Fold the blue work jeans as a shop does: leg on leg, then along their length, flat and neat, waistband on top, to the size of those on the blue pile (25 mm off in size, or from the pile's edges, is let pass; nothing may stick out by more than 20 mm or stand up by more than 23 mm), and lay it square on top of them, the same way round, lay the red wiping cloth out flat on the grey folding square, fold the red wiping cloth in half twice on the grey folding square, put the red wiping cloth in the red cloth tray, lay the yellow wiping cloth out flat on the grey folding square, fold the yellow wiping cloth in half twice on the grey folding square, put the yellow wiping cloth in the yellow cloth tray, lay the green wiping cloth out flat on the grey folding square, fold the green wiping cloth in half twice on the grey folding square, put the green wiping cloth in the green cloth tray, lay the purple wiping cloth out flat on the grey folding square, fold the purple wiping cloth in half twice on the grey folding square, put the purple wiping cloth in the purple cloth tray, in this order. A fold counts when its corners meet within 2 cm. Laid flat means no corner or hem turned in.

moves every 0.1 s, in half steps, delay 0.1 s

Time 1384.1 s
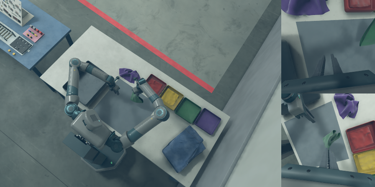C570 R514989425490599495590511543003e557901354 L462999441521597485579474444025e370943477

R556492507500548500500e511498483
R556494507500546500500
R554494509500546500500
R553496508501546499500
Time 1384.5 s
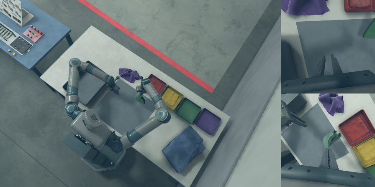C570 R523988426489599498598511519003e559900350 L462999441521597485579474444025e370943478

R554496506501546499500
R554498506501544499500e506500487
R556498507500544500500
R557498509500546500500
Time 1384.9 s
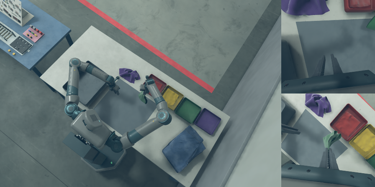C570 R531987428489599501599511494003e561900347 L462999441521597485579474444025e370943478

R557498509501546501500
R559498510501546501500
R560498509501546501500e505504494
R560498509500546500500
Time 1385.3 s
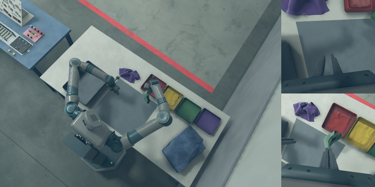C570 R540987429489599504595511470003e562900345 L462999441521597485579474444025e370943478

R560498509500546500500
R559498510500544500500
R557498509503544500500
R556498507503542500500e513526498
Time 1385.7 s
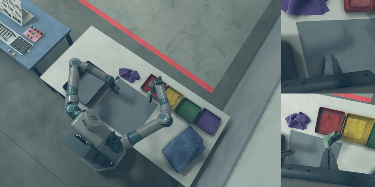C570 R549987431490599506585512448003e563901344 L462999441521597485579474444025e370943478

R554500506501542499500
R553498505500540500500
R557498506500542500500
R557498506501542501500
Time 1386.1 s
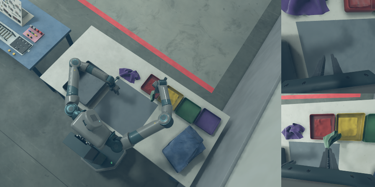C570 R558988432491599509571512430003e564903343 L462999441521597485579474444025e370943478

R560498506503544500500
R561500507503546500500e510526504
R560500506501546499500
R558500507500544500500
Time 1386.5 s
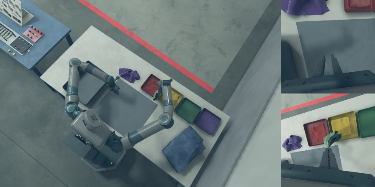C570 R567987433493599511553513416003e565905342 L462999441521597485579474444025e370943478

R556498507501542499500
R551498506503540500500
R544500505503534500500
R537500504503530500500
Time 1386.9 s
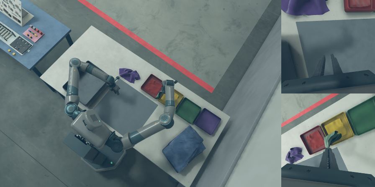C570 R576988435496599513532513406003e566907342 L462999441521597485579474444025e370943478

R528500502500522500500
R520498502500516500500
R511498499
R506498500
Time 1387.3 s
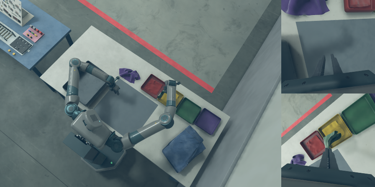C570 R582988436497599514519514403003e566908343 L462999441521597485579474444025e370943478

L499498499
hold
hold
hold
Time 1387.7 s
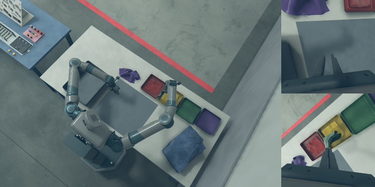C570 R583988436498599514517514402003e566909343 L462999441521597485579474444025e370943478

hold
R496496499
hold
hold
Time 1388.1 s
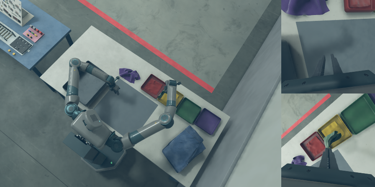C570 R583988436498599514517514402003e566909343 L462999441521597485579474444025e370943478

hold
hold
hold
B501496500
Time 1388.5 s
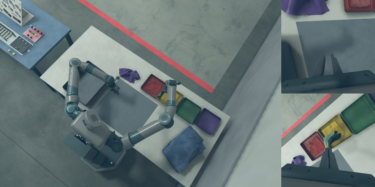C570 R582988436498599514517514402003e566909343 L462999441521597485579474444025e370943478

B505486500
B509474500
B514462500
B517452499
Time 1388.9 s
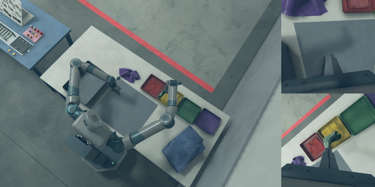C570 R586987435498599514517514402003e571909342 L466999440522596485579474444025e375943476

B519444499
B521440500
B522438500
R496496499 B521440499
